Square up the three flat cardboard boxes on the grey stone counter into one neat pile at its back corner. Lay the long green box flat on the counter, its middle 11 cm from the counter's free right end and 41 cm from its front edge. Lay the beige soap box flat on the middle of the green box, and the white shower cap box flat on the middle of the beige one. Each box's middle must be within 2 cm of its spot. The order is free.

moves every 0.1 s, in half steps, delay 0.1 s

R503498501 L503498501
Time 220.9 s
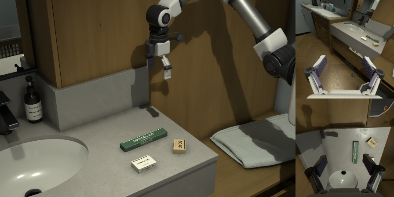C530 R513674602500600500556500417096e572598649 L601673433410534528525487596096e715612430

R506506493510500498500
R511516482527500492500
R520534462538504482500
R530550440538514473500
R536562426528526465500 L504500498
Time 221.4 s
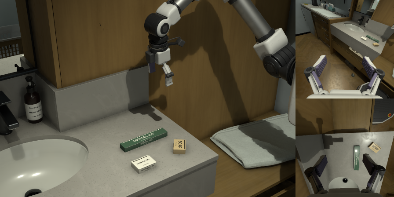C530 R514678598506599515556509417096e569593634 L601673434410534528525487596096e715611430

R537564423513538461500
R537562428499546461500
R535558433491550462500 L503496505
R533556432489550461500
R533556428490548459500
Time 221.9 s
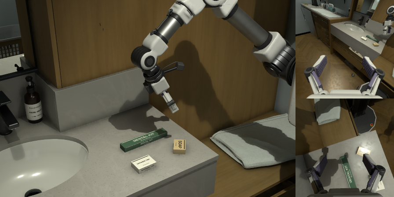C530 R524694578545588517527504404096e556600605 L601673433410534528525487596096e715612430

R534562425493544457500
R533566428498538461500
R527564444499528470500
R517554466500518480500
R509536487501510488500
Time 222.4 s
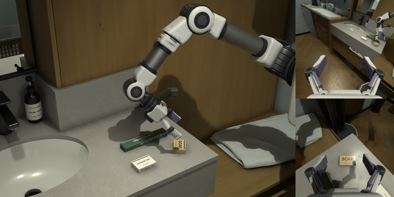C530 R531710561572569498497500400096e545618591 L601673433410534528525487596096e715612430

R504516498
hold
R501498502498502501500
hold
R501504502
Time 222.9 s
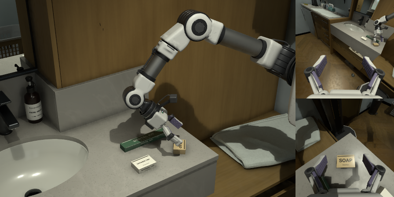C530 R532713560574567496494500400096e543623589 L601673433410534528525487596096e715612430

R500526500500498500500
R499548498500496500500
R499550498500496500500
R499538498
R500520500498498501500
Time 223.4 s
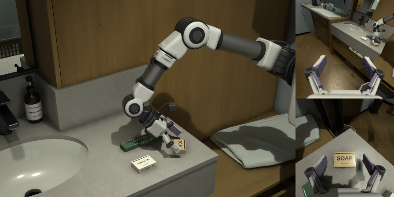C530 R531722559575566497496501400096e541629586 L601673433410534528525487596096e715612430

hold
hold
R503498501501500502460
R503498501500500500460
R501498502500500500460
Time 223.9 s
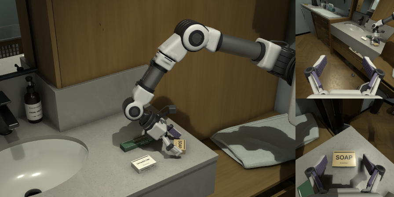C530 R531723559574567498497500400091e540630585 L601673433410534528525487596096e715612430

R501500502500500500468
hold
hold
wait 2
R500474504500504500500
R494448505500508500500
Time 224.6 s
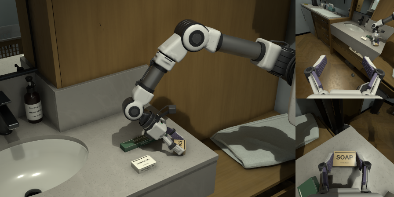C530 R531723559574567498497500400061e540630585 L601673433410534528525487596096e715612430

R480434509498518501500
R469444514500530500500
R462462518500536500500
R458480519500538500500
R457492517499538498500
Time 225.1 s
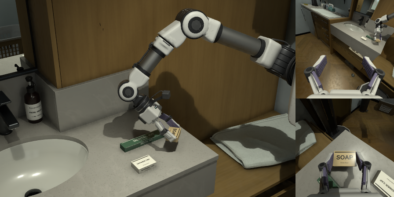C530 R524711561572567482475500403061e541624596 L601673433410534528525487596096e715612430

R459498517500538500500
R459500517500538500500
R459498517500538500500
R459498517498538501500
R459498517499538503500
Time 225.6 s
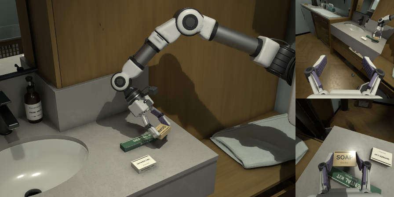C530 R514710565563566459445501416061e539626608 L601673433410534528525487596096e715612430

R459498517501538502500
R459498517500538500500
R461502516500536500500
R463506515500532500500
R472516511501524502500
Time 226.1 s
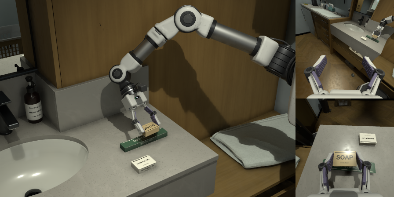C530 R503711569547567442422500438061e539628619 L601673433410534528525487596096e715612430

R484522508501516502500
R495518503501508502500
R499506503
hold
hold
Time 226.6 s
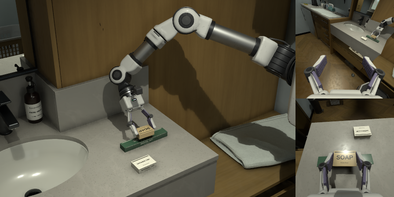C530 R499715570540567438416500446061e538630622 L601673433410534528525487596096e715612430

hold
hold
hold
R504498500
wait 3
R503508501500496500500
R503518501500492500500
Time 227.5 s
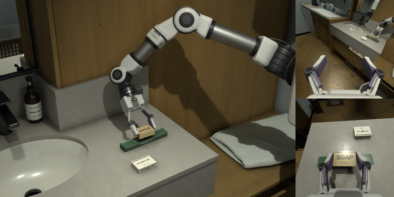C530 R500714570540567438416500446061e538630622 L601673433410534528525487596096e715612430

R503520501500492500500
R502516499500494500521
hold
hold
hold
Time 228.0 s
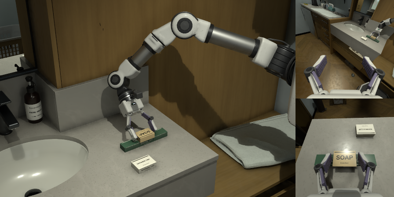C530 R500718570544567440419500441081e537634619 L600673433410534528525487596096e715612430

hold
hold
R502466499497502499508
R503438497495508498511
R502432490489526494500
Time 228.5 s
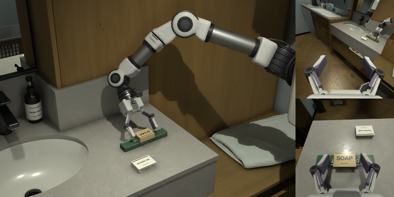C530 R500715570543566439419500442091e537633619 L600673433410534528525487596096e715612430

R502450486482546489500
R500468480478558481500
R499478478480562476500
R498484477484562470500
R500488476488560468500
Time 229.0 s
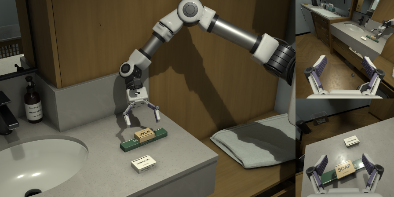C530 R500705565521552417402507480093e543626634 L601673434410534528525487596096e715612430

R500492476493558466500
R500496476497558464500
R499498478502558462500
R501500478508558461500
R502502479516556464500
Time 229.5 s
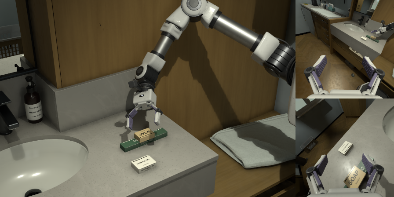C530 R499704559493547412411537527093e547625643 L601673434410534528525487596096e715612430

R502502479523554468500
R500502480531552472500
R502502479539550480500
R501502482546548490500
R501502484550544494500
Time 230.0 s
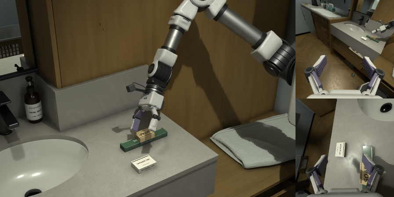C530 R499705553470571436444542571093e551611631 L601673434410534528525487596096e715612430

R503502488547536501500
R502500490538530507500
R500500491535528510500
R500502491537532514500
R501502488542538520500
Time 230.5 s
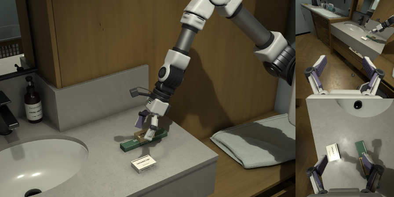C530 R498705550454586475469510594093e559598600 L601673433410534528525487596096e715612430

R501500484542546525500
R501498482538550529500
R502500481529554530500
R501500482521556532500
R502500479512560532500
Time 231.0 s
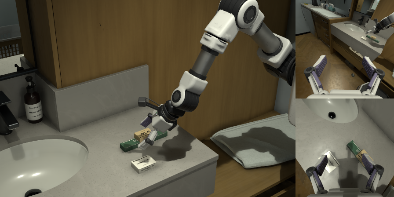C530 R498706546437574524511478597093e572601562 L601673433410534528525487596096e715612430

R502500479504560533500
R504502476496562530500
R504504474491562528500
R505510473485562525500
R504518474483560521500
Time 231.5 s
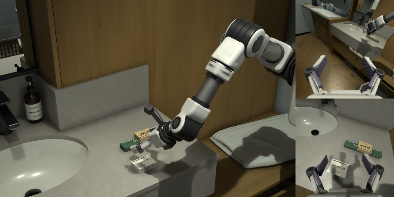C530 R499706539442558557563488577093e575617544 L601673433410534528525487596096e715612430

R503530479487544515500
R502542486493522508500
R502534495497506503500
R500514500
R501500502500500500500
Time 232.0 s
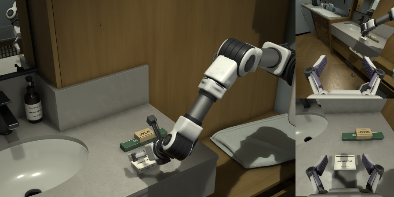C530 R500714535453558566582500558093e570630540 L601673433410534528525487596096e715612430

hold
hold
R499524503
R501548502500502500500
R501554502500504500500
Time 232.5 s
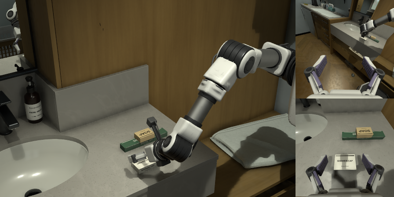C530 R500716535453559566582500558093e569631539 L601673433410534528525487596096e715612430

R500540500
R501520502
R502506504
hold
R501498502498500501465
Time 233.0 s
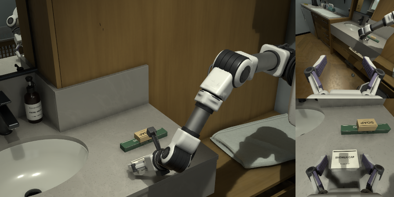C530 R500724534455558567583500556093e567639538 L601673433410534528525487596096e715612430

hold
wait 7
R500500504
hold
R500500504
hold
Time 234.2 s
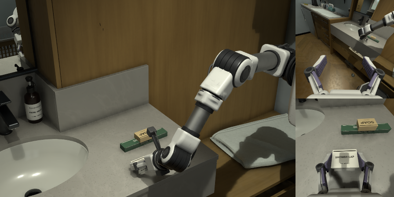C530 R499724534454559567583501556069e567638538 L601673433410534528525487596096e715612430

R500500504
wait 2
R501474506
R501446511
R501422526
R503418545
R502434572
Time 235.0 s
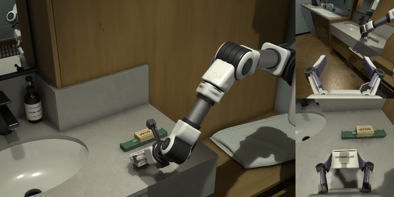C530 R499715536454559567583501556069e569631540 L601673433410534528525487596096e715612430

R501458592
R499482604502500499500
R500492606
R502500600
R503504589500500500500
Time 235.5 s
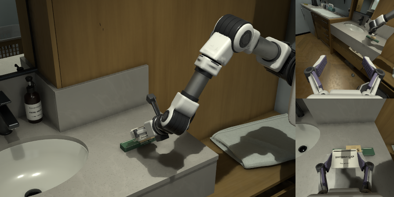C530 R499706558454559566582500557069e567615552 L601673433410534528525487596096e715612430

R502516563
R502524537
R500522515
hold
hold
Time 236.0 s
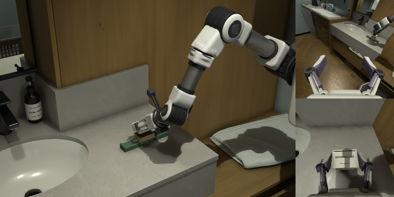C530 R499709571454559566582500557069e562613560 L601673433410534528525487596096e715612430

R502498504
hold
R500506504
R500516504
R499520507
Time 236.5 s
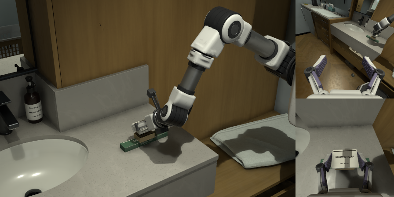C530 R499710571454559566582500557069e562613561 L601673433410534528525487596096e715612430

R499518507
R500512504500500500521
hold
hold
hold
